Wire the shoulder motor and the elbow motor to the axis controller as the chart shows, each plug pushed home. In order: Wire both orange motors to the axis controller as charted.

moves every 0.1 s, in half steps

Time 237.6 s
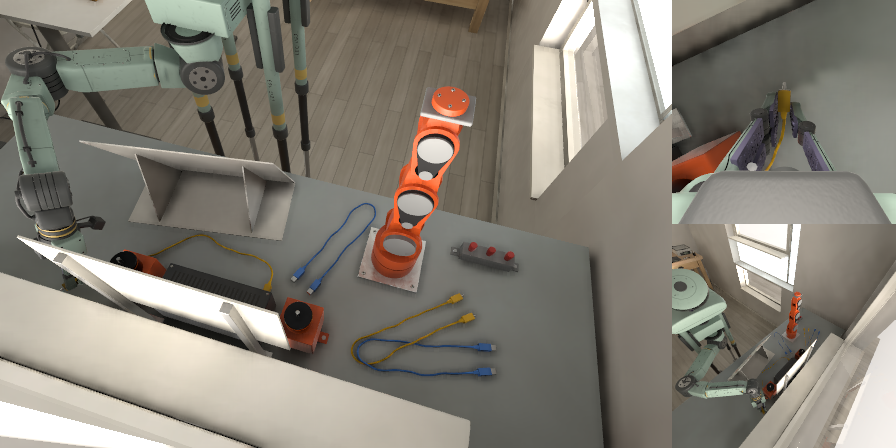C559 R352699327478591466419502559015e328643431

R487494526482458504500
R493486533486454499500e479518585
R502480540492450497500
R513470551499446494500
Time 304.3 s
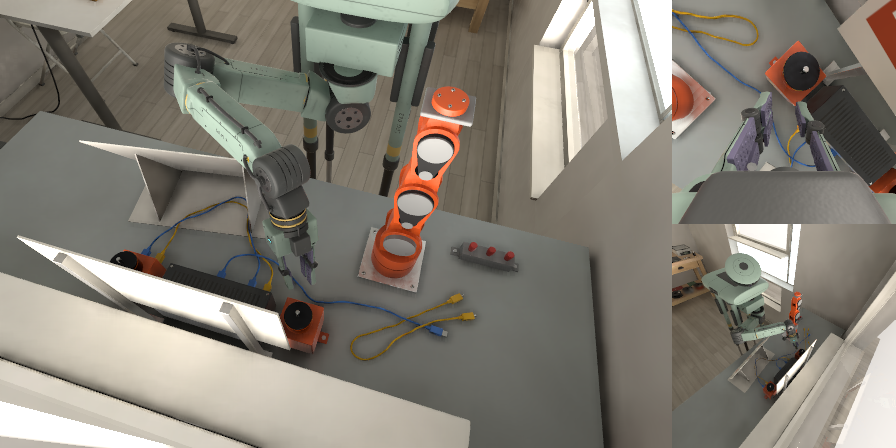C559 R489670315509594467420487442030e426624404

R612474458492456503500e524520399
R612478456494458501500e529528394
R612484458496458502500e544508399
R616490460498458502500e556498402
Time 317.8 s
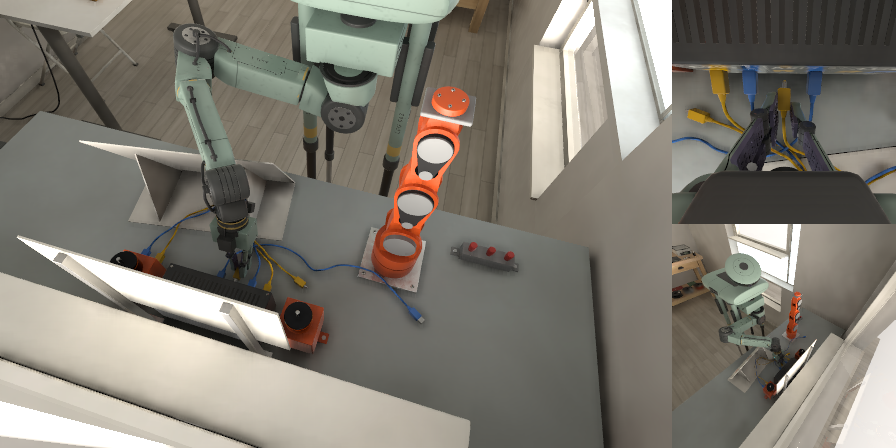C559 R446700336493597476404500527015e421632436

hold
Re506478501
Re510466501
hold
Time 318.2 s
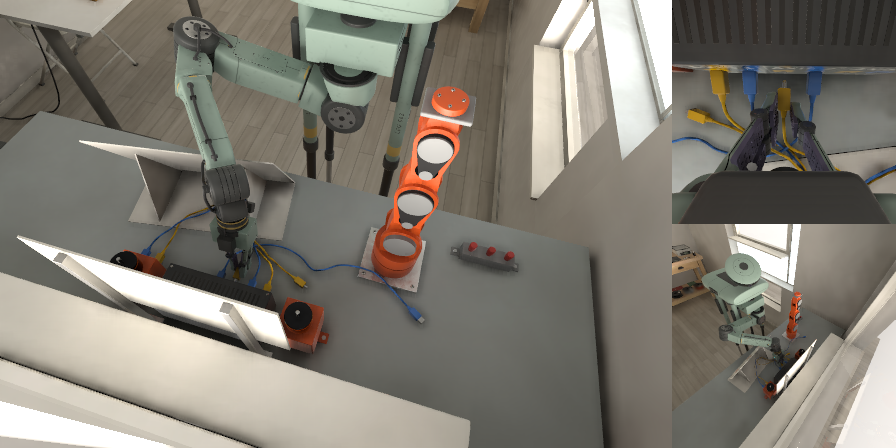C559 R446700336493597476404500527015e422628436

hold
hold
R497500492498498500500
R497500486e499500492
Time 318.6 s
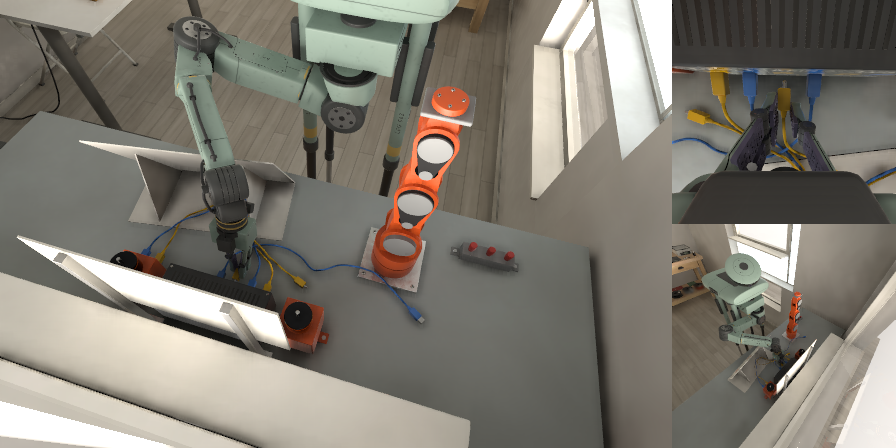C559 R445700335494597476403500526015e422628436

R497500486e501496488
R499500488
R497500490
R495500488
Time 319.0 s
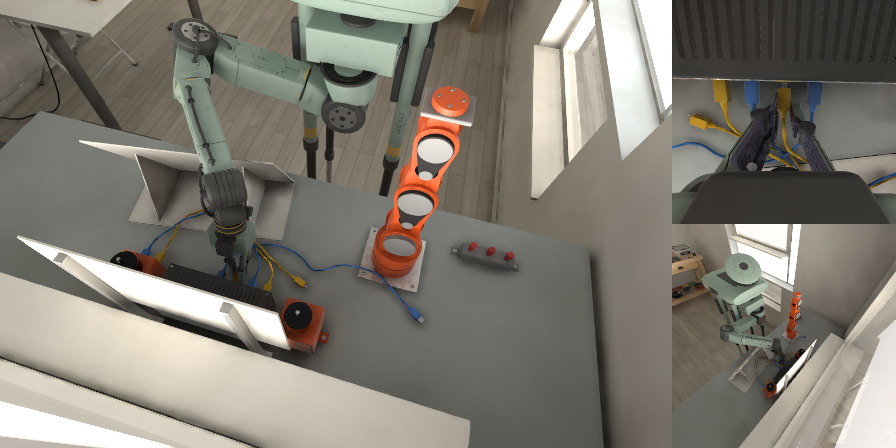C559 R445700333494597476403500525015e422627433

R495500486
R494500483
R492500479
R491502475
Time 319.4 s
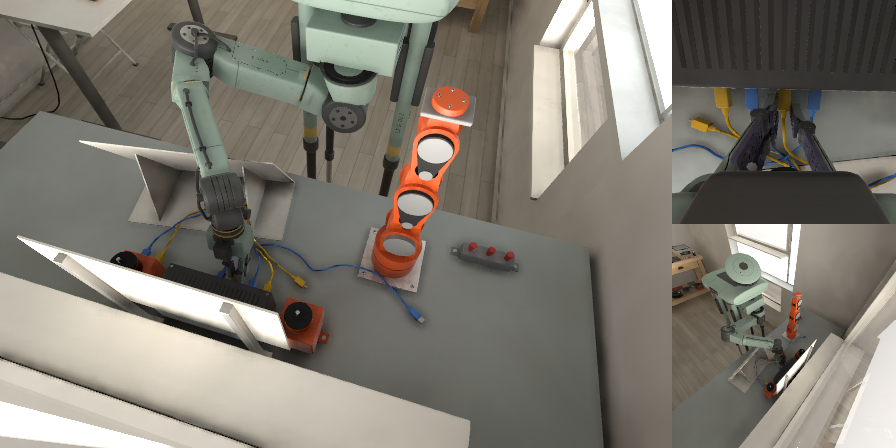C559 R445700331494597477403500525015e422628431

hold
hold
R495500494
R498500502
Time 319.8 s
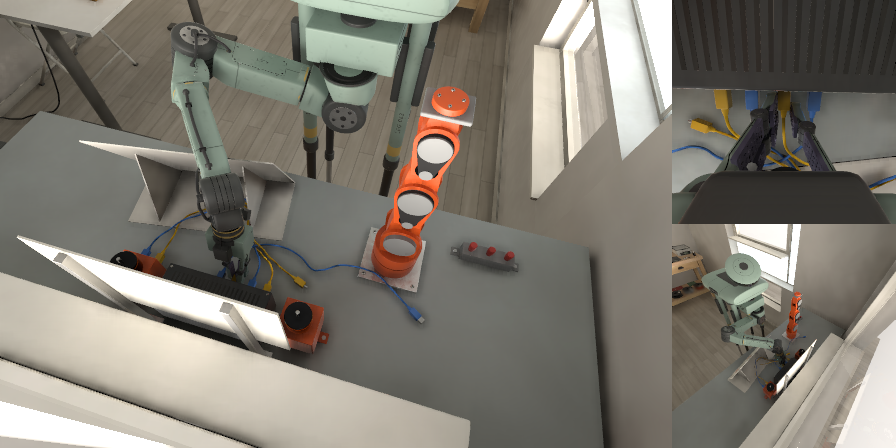C559 R445701331494597476403500525015e422628431

R498500504
hold
hold
R498500498
R497500494
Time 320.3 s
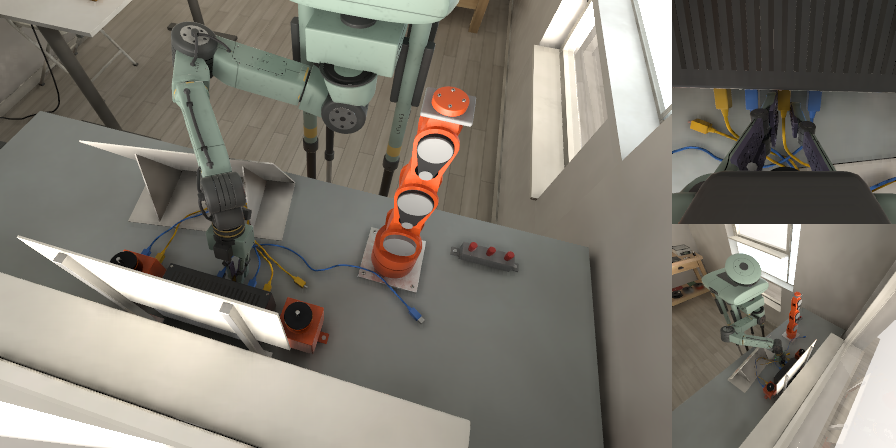C559 R445701331494597475403500525015e422628432

R497500492
R497500494500500500515
R498500496e502494500
R498500498
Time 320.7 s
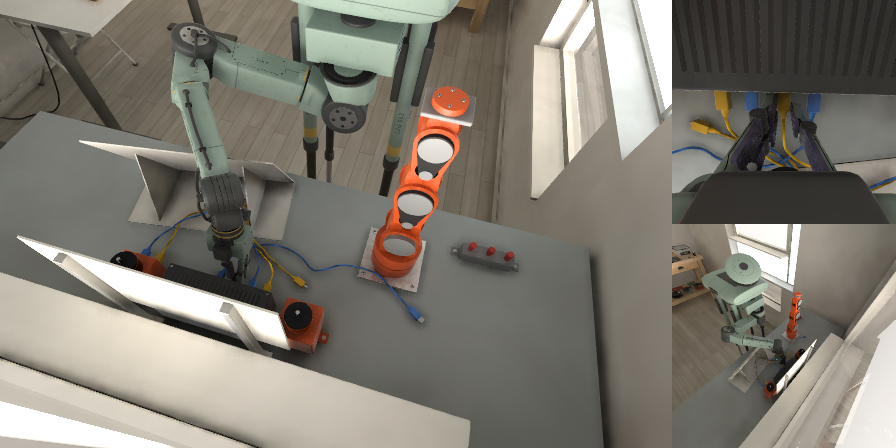C559 R444700330494597476403500525019e422628431

hold
R500496502
R503482506e497510510
R505464512500498502500e494518517
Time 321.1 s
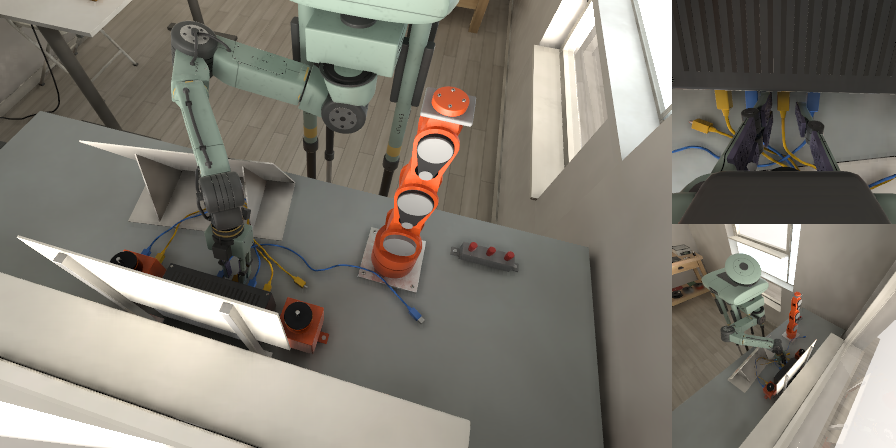C559 R445698331494597476403500525030e421630433

R517452512500486502500
R533450511502472504500
R551460505503456508500
R564474499505444510500
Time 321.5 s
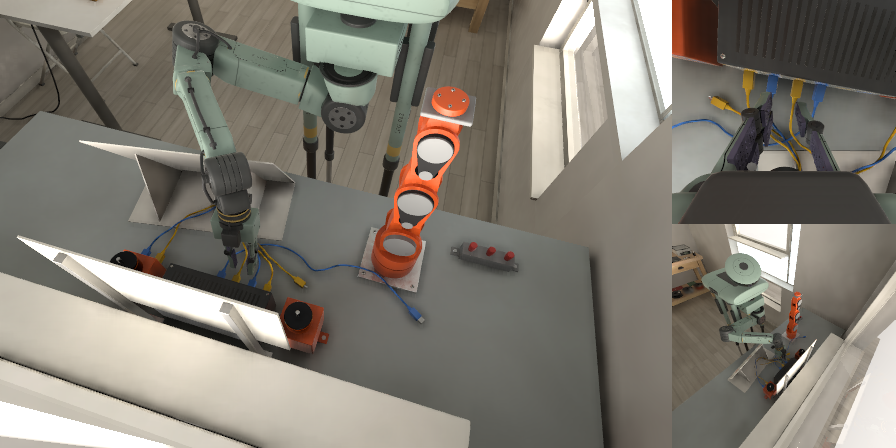C559 R451689333495597475400496505030e422628433

R574482494507436509500e500494460
R576482494509432507500e503492451
R580478496511430505500e504496441
R578480498514432503500e505498433
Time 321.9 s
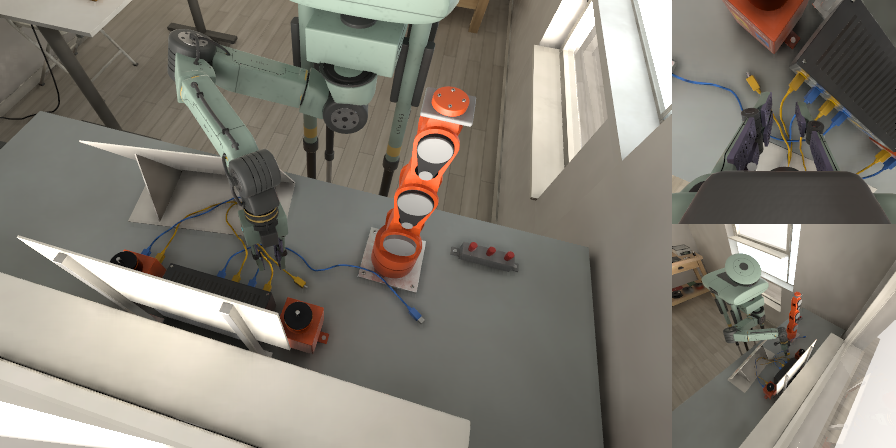C559 R468684332501598481411492456030e422627422

R570482497516438502500
R560486498516446500500
R546492499514460501500
R530498499510474501500
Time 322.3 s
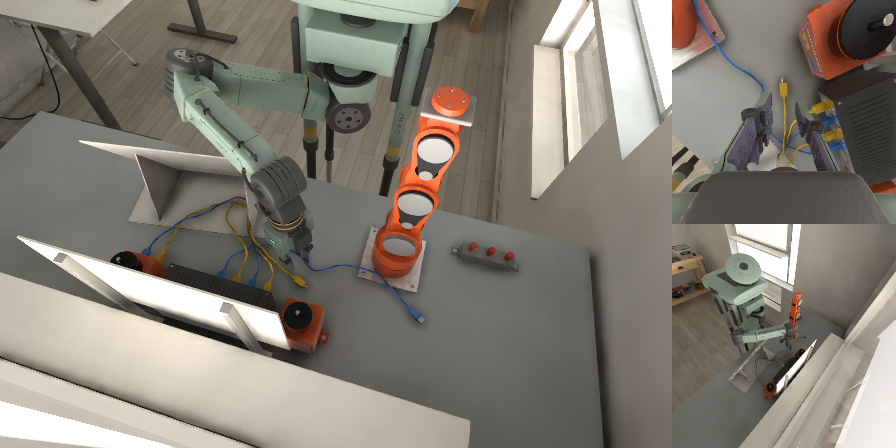C559 R481681331505600494436498423030e424627408

R514500499504486500500
hold
hold
R494516501505500506500e505490493
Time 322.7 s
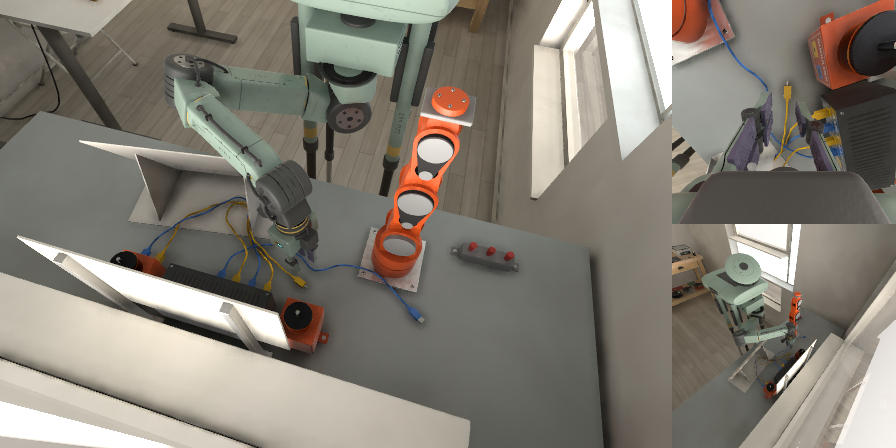C559 R483681331506600496441500419030e424628405

R488534501507500511500
R484550500509500513500
R482558502510500515500
R484562502509500513500e505506475
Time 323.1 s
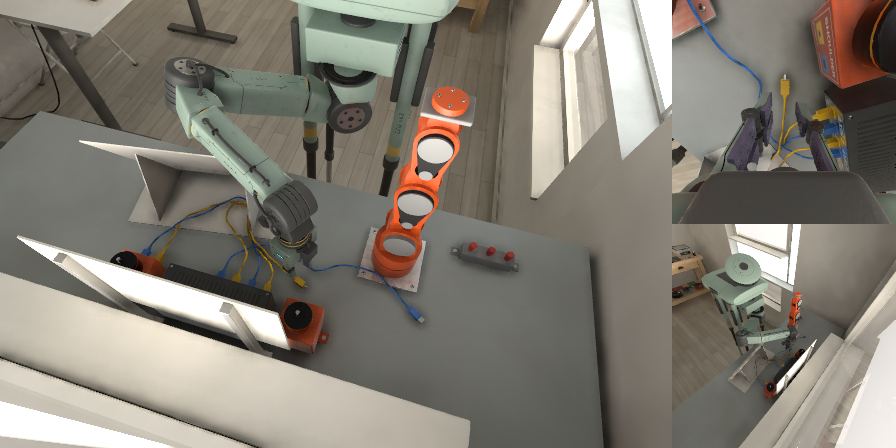C559 R480691332496600503441500419030e426628400

R488558501507500509500e502510482
R490546503e501510490
R494532503500500502500e498512496
R498516500
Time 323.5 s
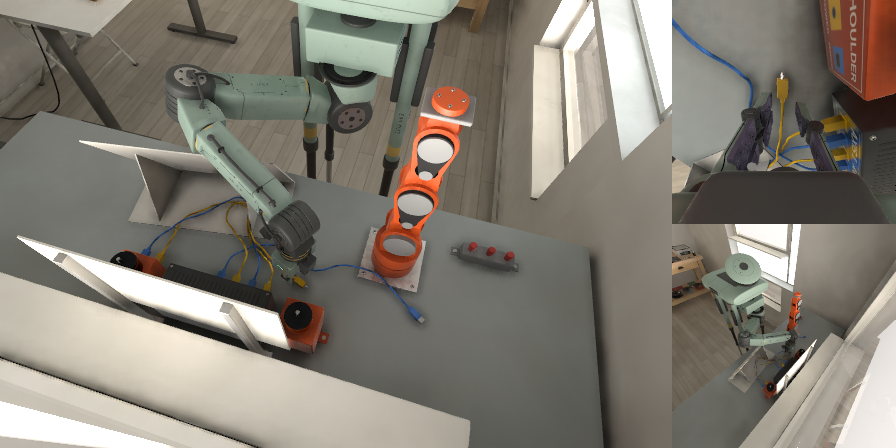C559 R478702332492599506441500419030e426630398

hold
R500500500
hold
hold
Re506480501
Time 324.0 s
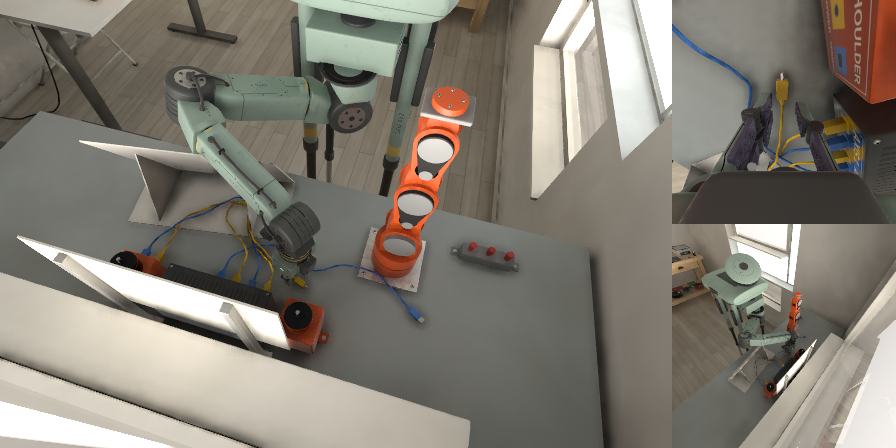C559 R478702332492599506441500419030e426630398

Re510466503
hold
hold
hold
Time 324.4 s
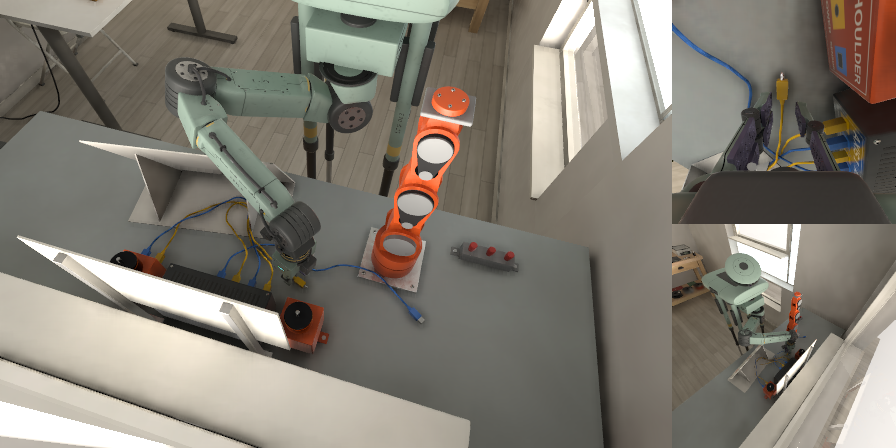C559 R478702332492599506441500419030e427626398

R500512502
R498522504e492526499
R498528502500502500500e488540497
R498526502e490536497
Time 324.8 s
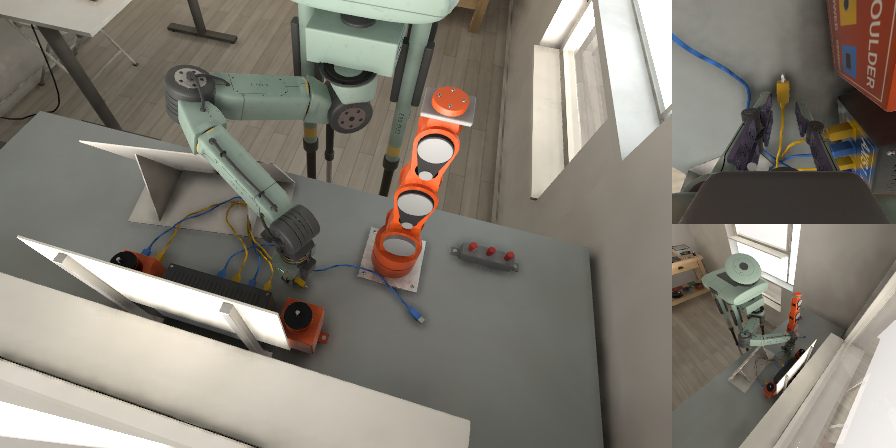C559 R477706332492599506440500420030e425631398

R498520502
R498514500
R498508500
hold
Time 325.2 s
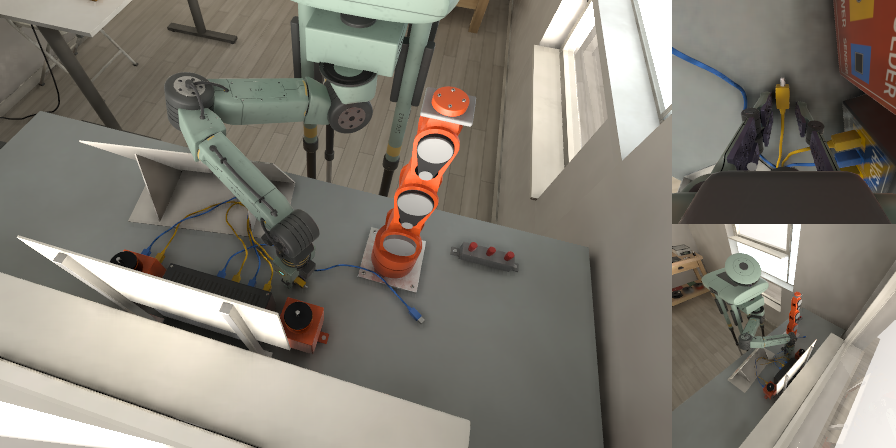C559 R477710333492599506440500420030e425634397

R500500500
R500500500500500500470
hold
hold
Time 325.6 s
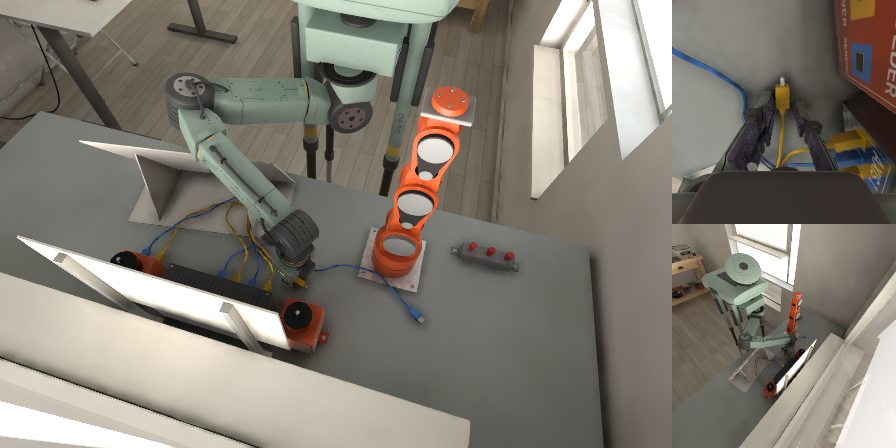C559 R477710333492599506440500420024e425634397

hold
hold
hold
hold
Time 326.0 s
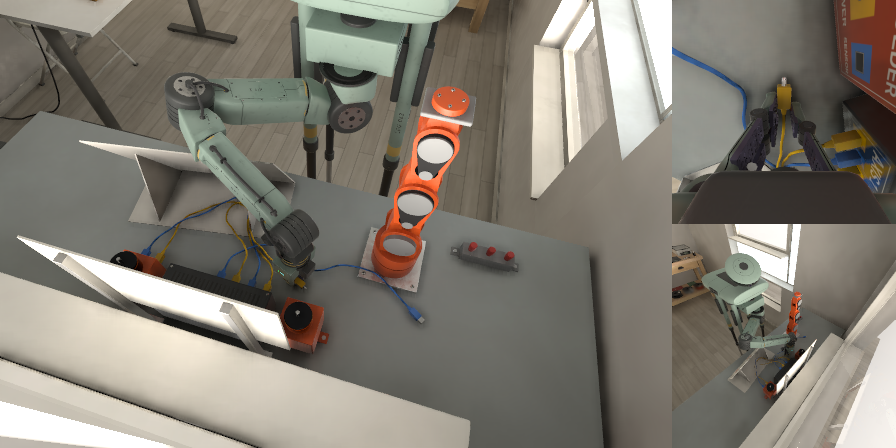C559 R477710333492599506440500420015e425634397

hold
hold
hold
R502480498
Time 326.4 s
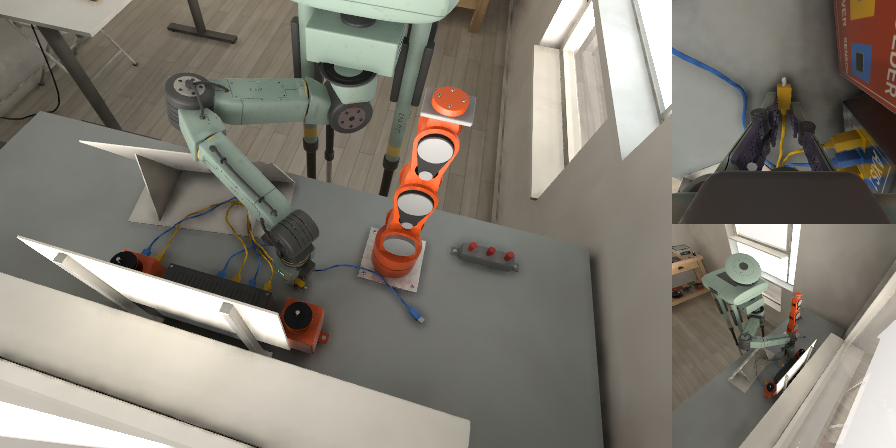C559 R477709333492599506440500420015e425634397

R506460497
R510448495500510500500
R513448493500522500500
R519464490500534500500e516472484
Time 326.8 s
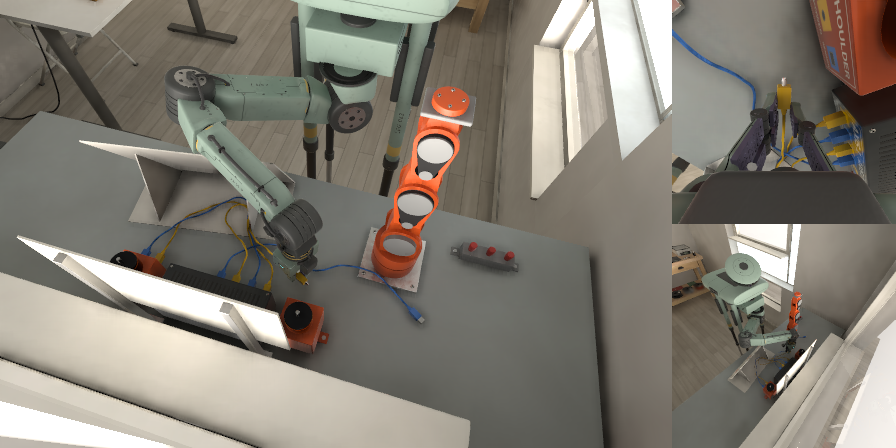C559 R480698331492599507429499430015e427628396

R523484488500546500500e514482480
R525490487500554498500e505516475
R525492487500554498500e504518477
R525494487500556500500
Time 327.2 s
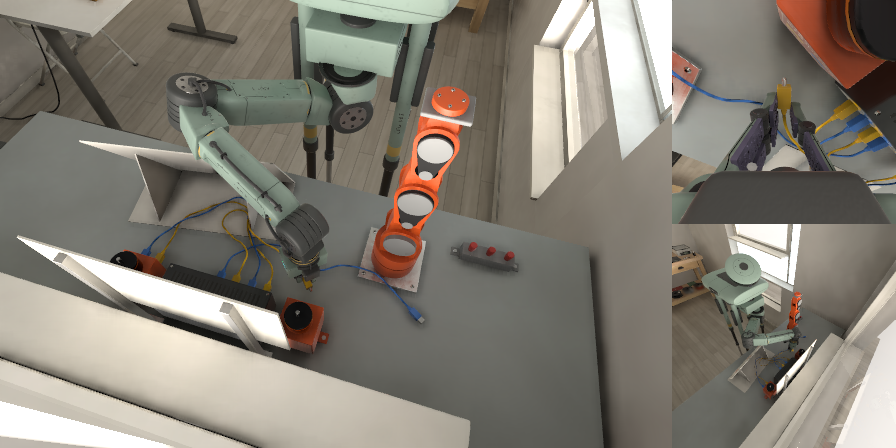C559 R485696328496600509408500460015e428630392

R525492487500554500500
R525492487500550500500
R523494490500550498500e508502483
R521494490500548498500e502518484
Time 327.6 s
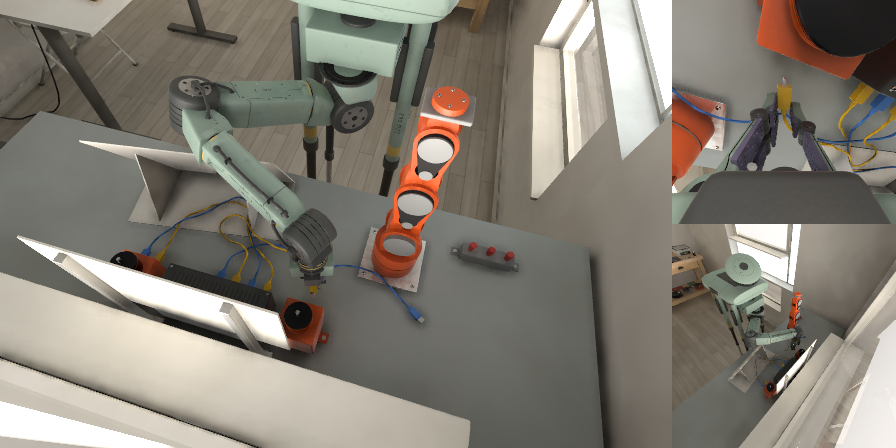C559 R490695326500599510400500498015e430628388

R521494490500544500500e503512486
R519504488500542500500e508500485
R515516488498536500500
R509530491498522500500
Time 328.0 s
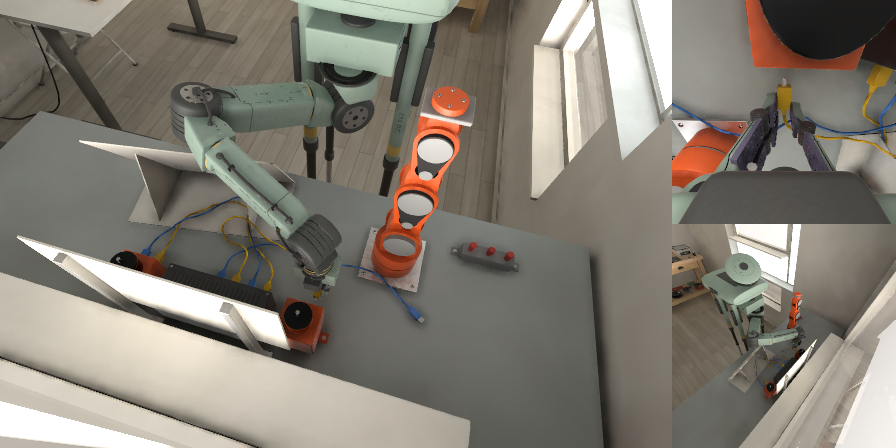C559 R494697323502600509404500527015e432630385

R503536494
R500524496
R500508500
hold
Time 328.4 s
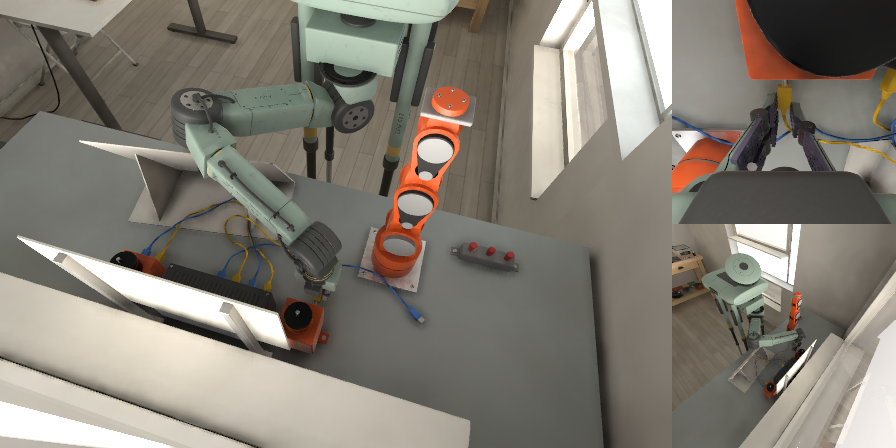C559 R494701323503600509404500528015e431632384

hold
hold
Re508476501
Re515454505
Re517452504
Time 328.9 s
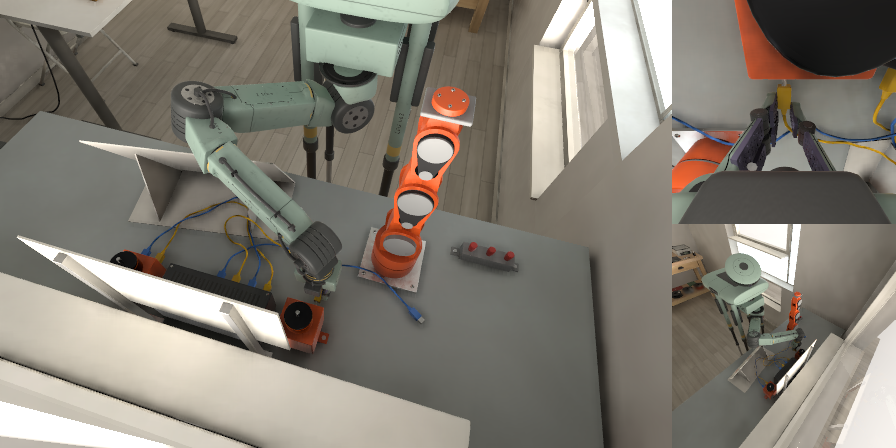C559 R494701323502600509404500528015e433627384

hold
hold
hold
R497500492
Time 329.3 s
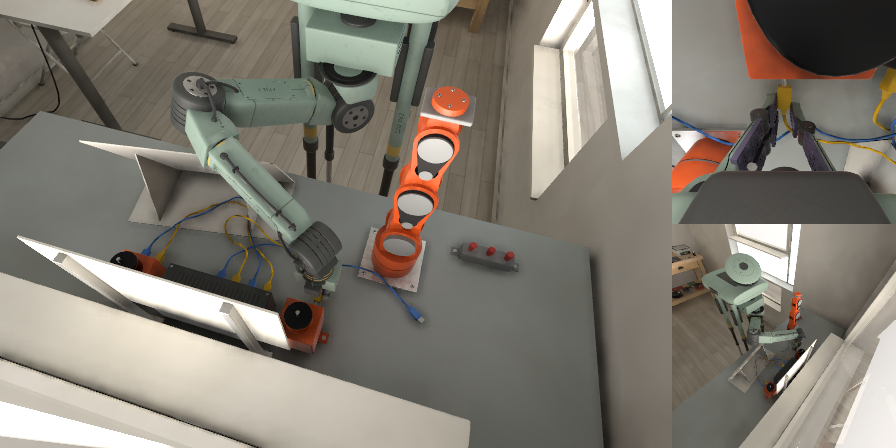C559 R494701323503600509404500528015e434624385

R497500486e499514492
R497500486e497522490
R497500488e497520492
R497500488e499514492
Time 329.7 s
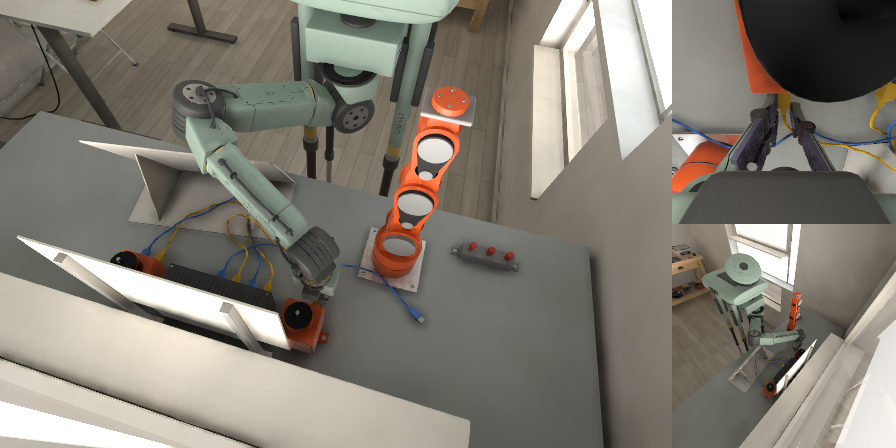C559 R493701320503600509404500528015e433628383

R499500488
R497500486
R494500485498500500500
R492500481
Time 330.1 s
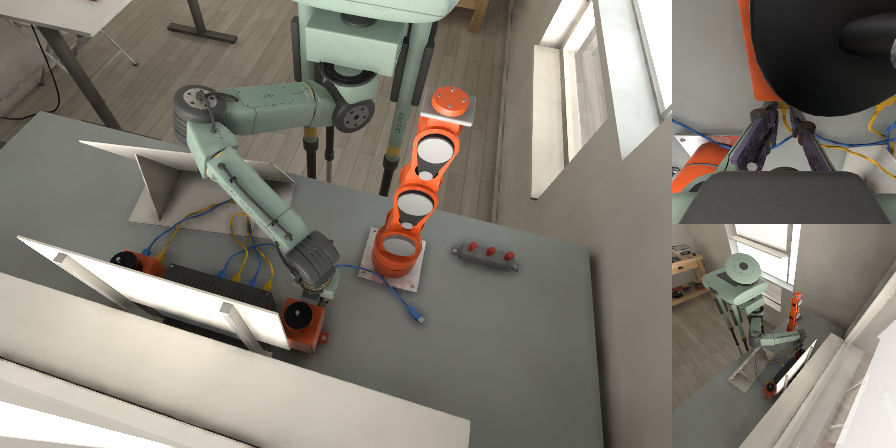C559 R493701318503599510404500527015e434629381

R492500477
hold
hold
R498502496
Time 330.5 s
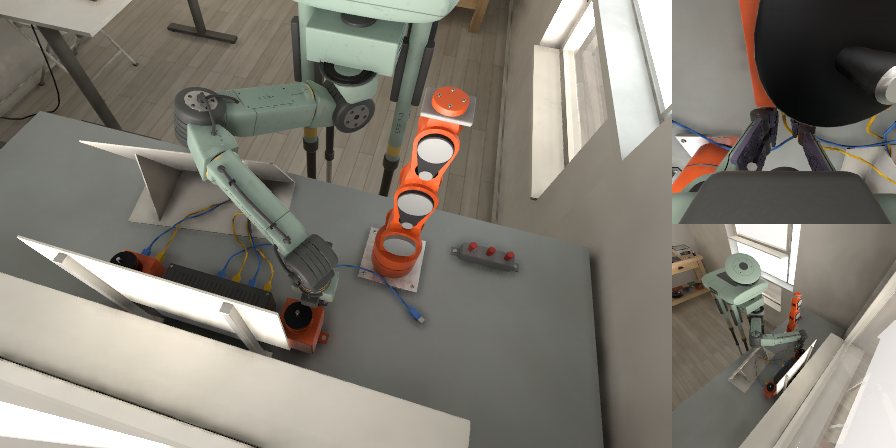C559 R493701317503599510404500527015e434630381

R498502504
R499500506
hold
hold
R498500500
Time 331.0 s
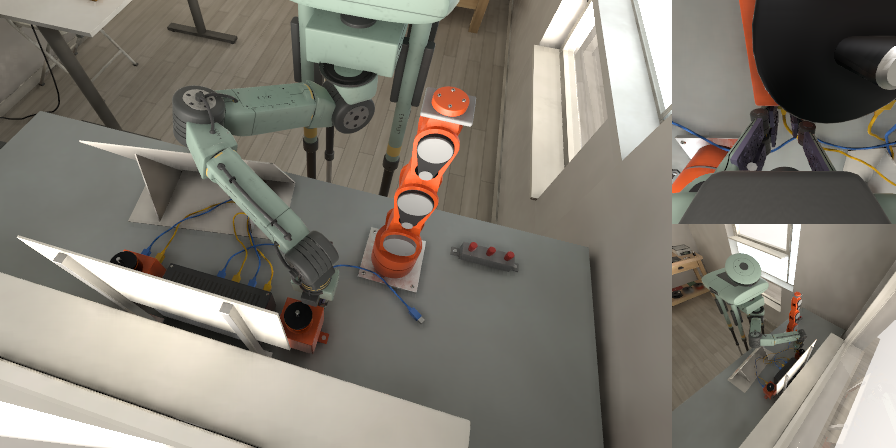C559 R493701317503600508404501527015e433629382

R498500496
R497500494
R498500496500500502515
hold
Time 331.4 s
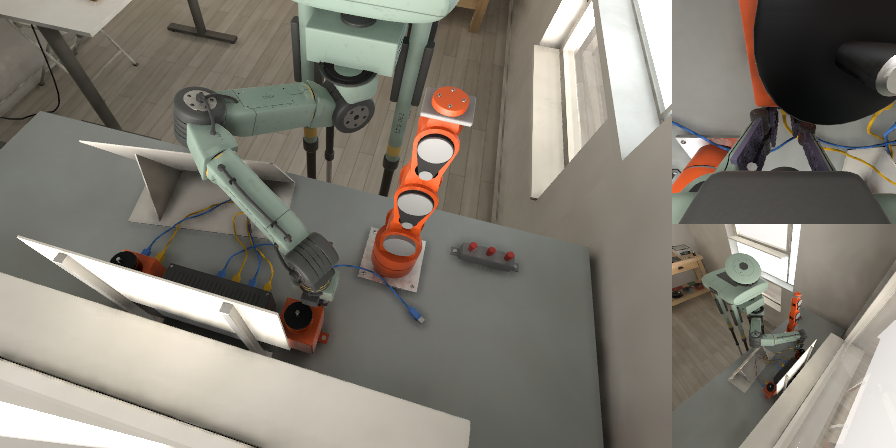C559 R493701317502600509404500527017e434630381

R500500500
hold
R500496502
R501480506
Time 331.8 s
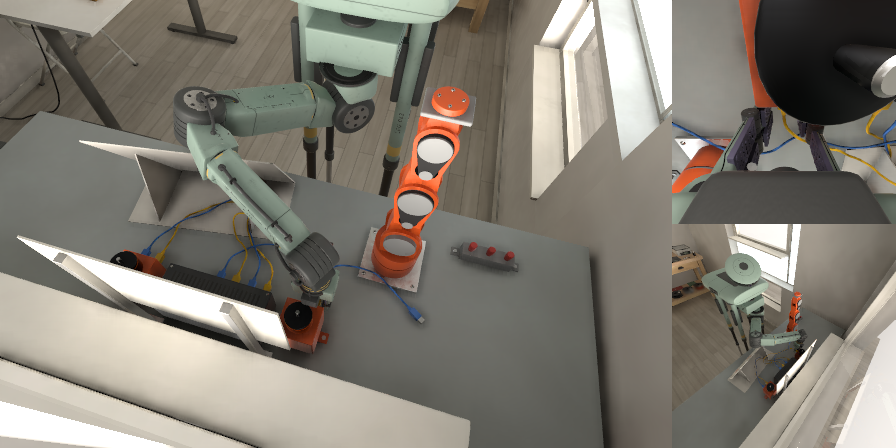C559 R493701317502600509404500527030e434629381

R503458508e497494508
R507438509498498498500e495500509
R513432511498492498500
R540460502490470497500
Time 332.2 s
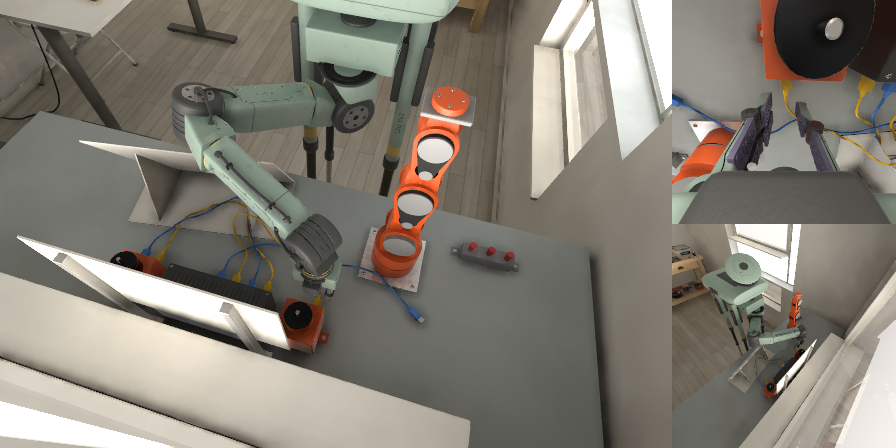C559 R494689319503600507403501524030e433628383

R571492491481448496500
R583514485477440492500
R579518486479442490500e507530473
R550512493487462491500e505518485
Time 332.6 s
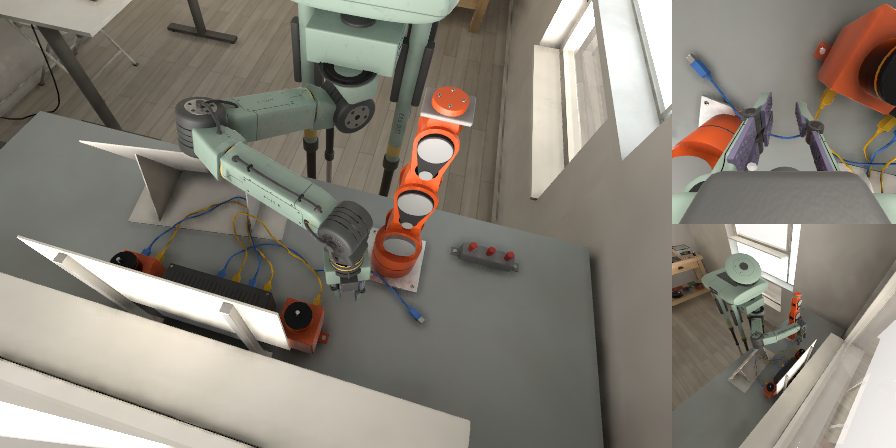C559 R511689317507600494402506482030e436632377

R516504498e502506496
hold
hold
Re500490504
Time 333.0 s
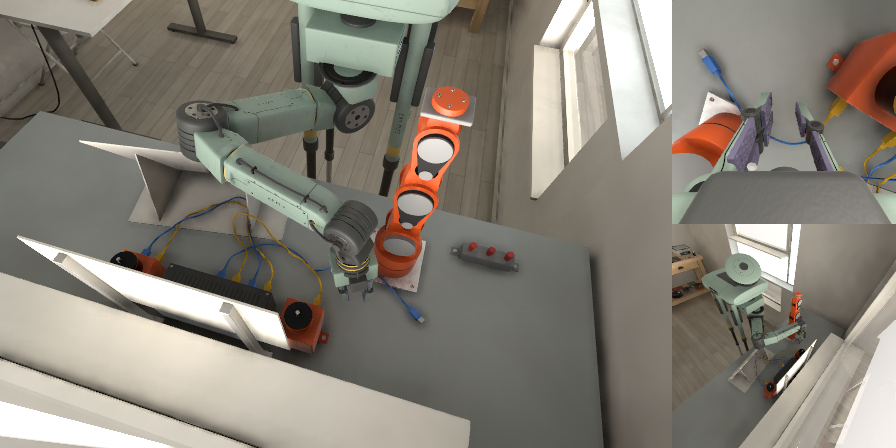C559 R513690316509599492403507477030e436633377

Re505468510
Re509454513
Re509460511
hold
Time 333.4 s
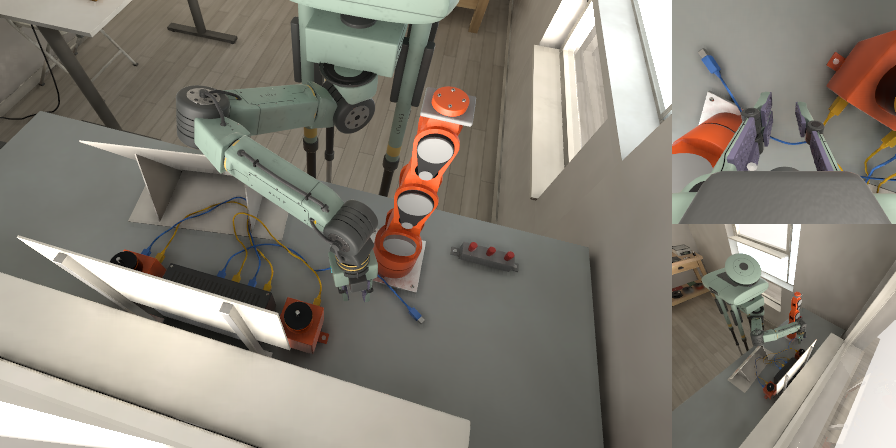C559 R513690316509599492403507477030e437625379

hold
hold
R538504494495474494500e499546474
R569506489491452489500e505568455
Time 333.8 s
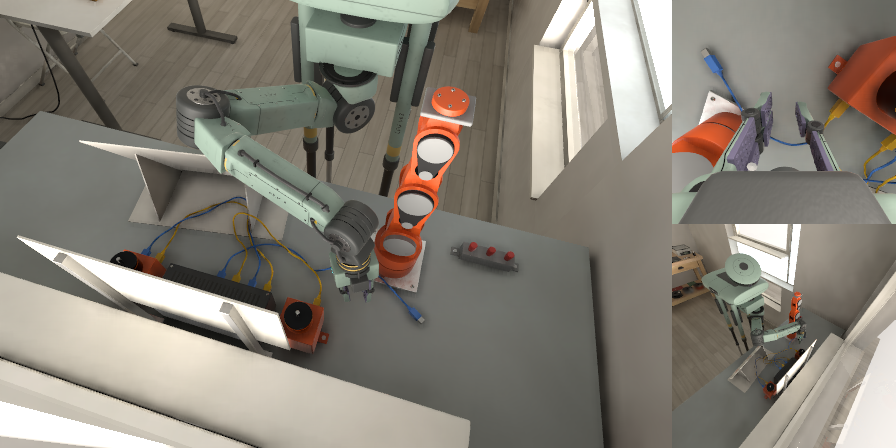C559 R515690316512599492405509470030e437629377

R551506491493464491500
R518502498
hold
R500500500500500500500
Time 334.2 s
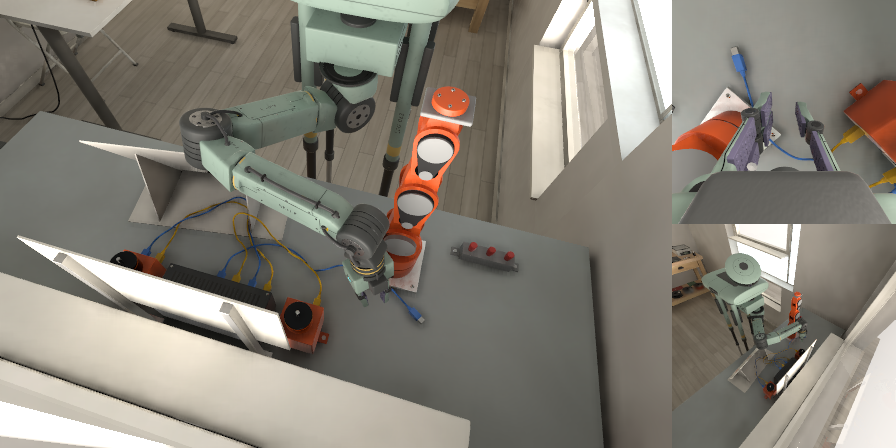C559 R522691315517598491412511455030e438634373

hold
Re503478506
Re507456511
Re509452513
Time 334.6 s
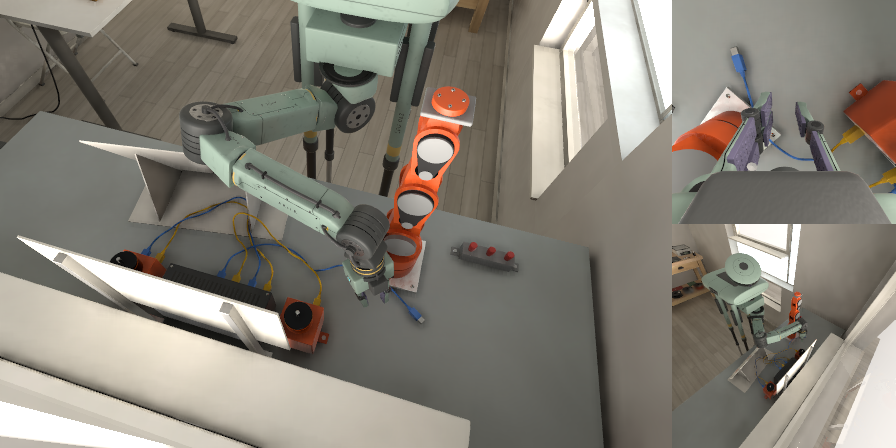C559 R522691315517598491412511455030e439629374

hold
Re502488504
hold
hold
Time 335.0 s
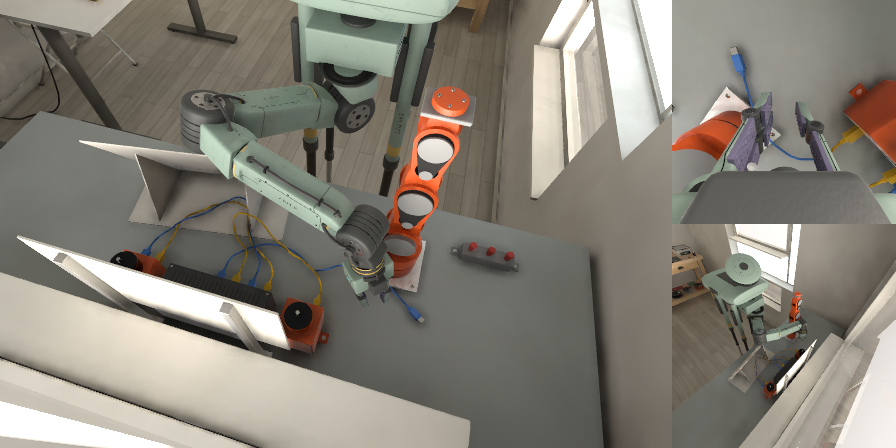C559 R522691315517598491412511455030e440625375

R536498494506480501500e521536456
R571496491513462505500e554546418
R583492487517462510500e583518411
R575488488518472514500e596494422
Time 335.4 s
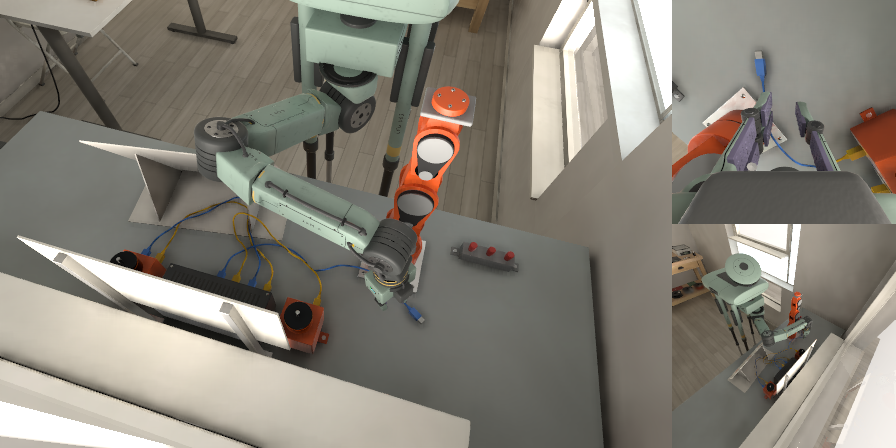C559 R534690313514599503422513438030e450631361

R563502491516480514500e590494436
R554520494513484513500
R530536499507492507500
R510540503
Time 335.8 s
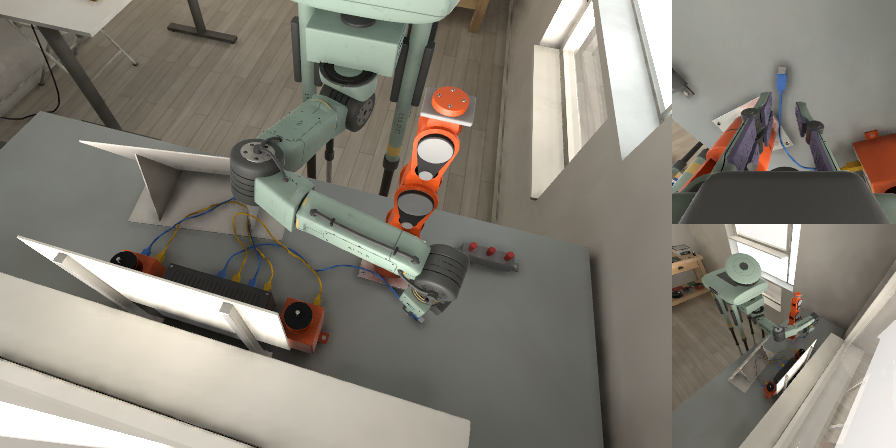C559 R545693311504599514429513431030e465632350

R500526504498500500500
hold
hold
hold
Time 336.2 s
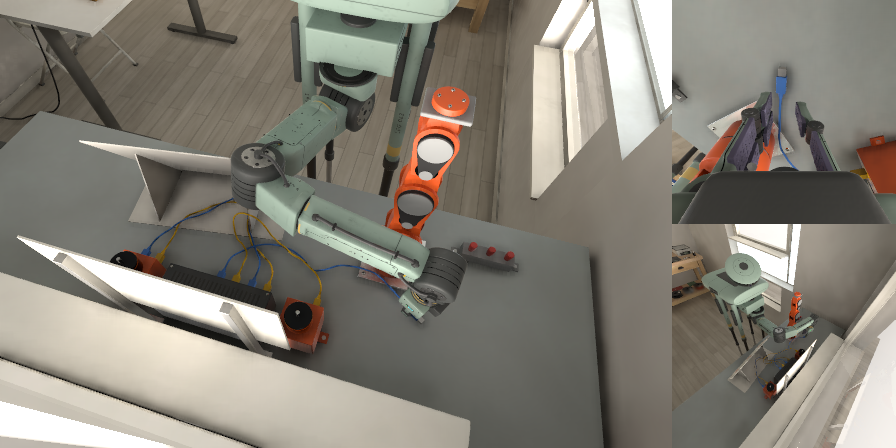C559 R545697312504599513429512431030e465634350

Re504484504
Re507466507
Re511458509
Re507466509
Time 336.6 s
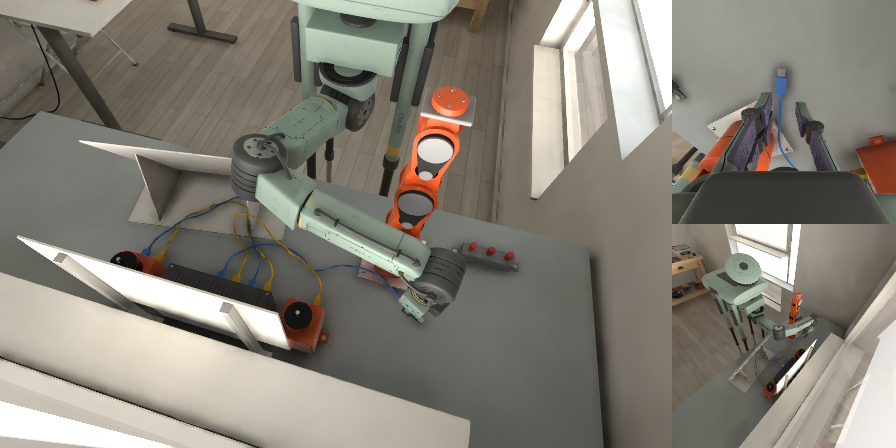C559 R545697312504599513429512431030e466628351

hold
hold
hold
R502510502500504500500
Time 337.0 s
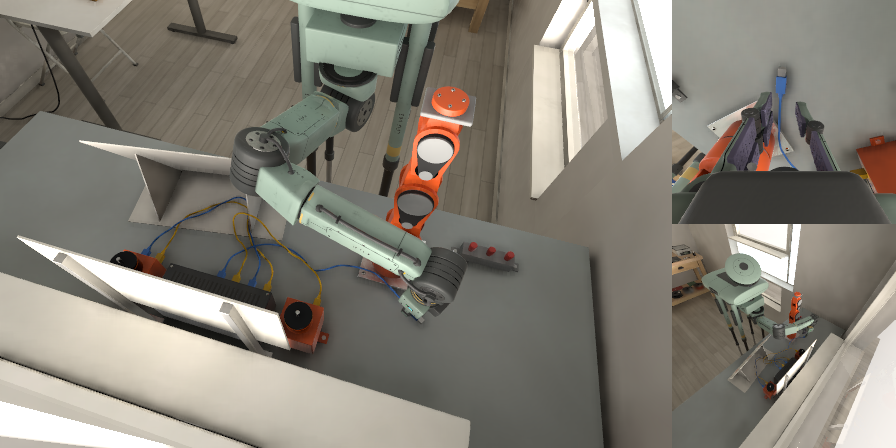C559 R545697312504599513429512431030e467626352

R505520506500508500500e495520494
R505524506500508500500e495532490
R502522504500506500500e495528492
hold
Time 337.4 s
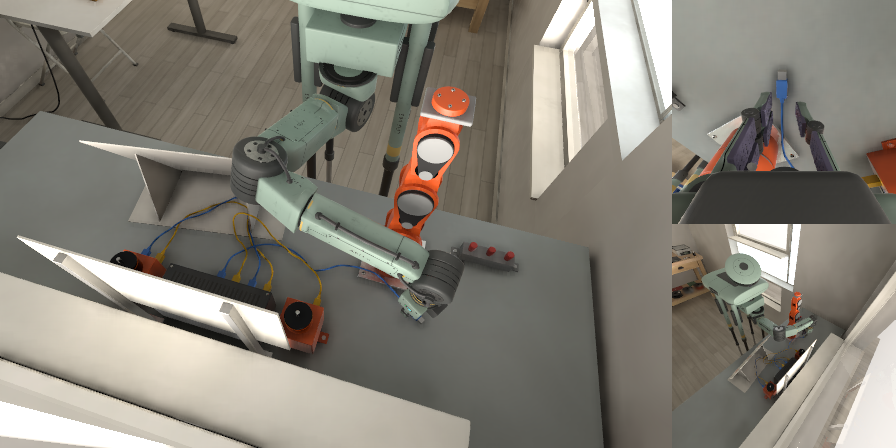C559 R546701313504599513425512435030e466631350

hold
R500500500
hold
hold
Re506482503
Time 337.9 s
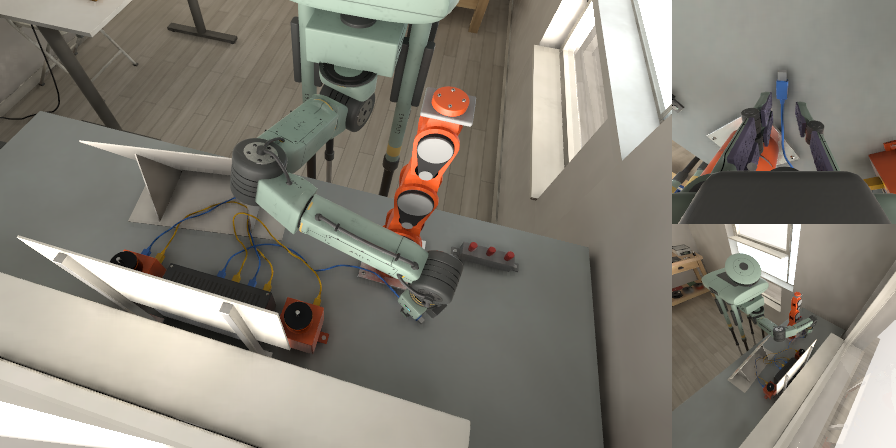C559 R546702313505599513425512435030e466631350

Re513462507
Re513458509
hold
hold
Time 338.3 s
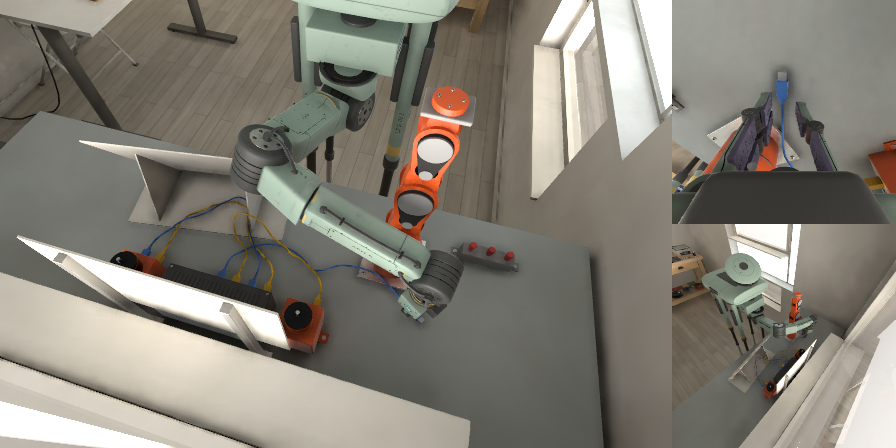C559 R546702313505599513425512435030e468624352

R500500500
hold
hold
R500512502
R500524504e499522492
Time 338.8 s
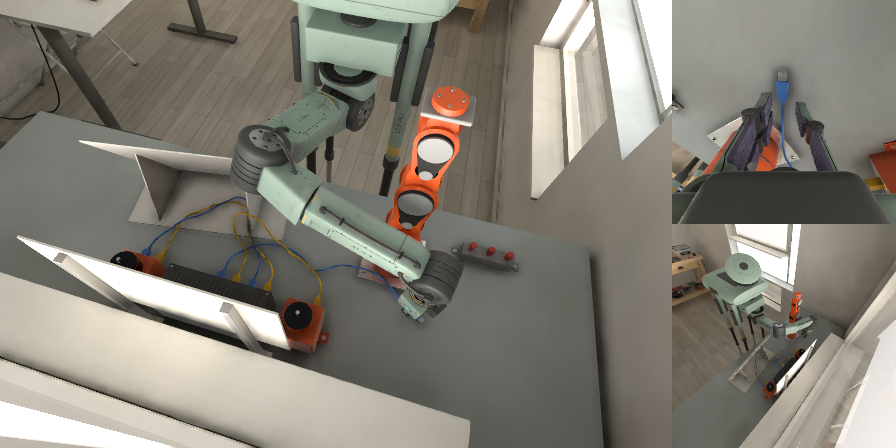C559 R546703313505599513425512435030e468625351

R502528504e497530490
R502526504500502500500e493530493
R500520504
R500516502500500500500
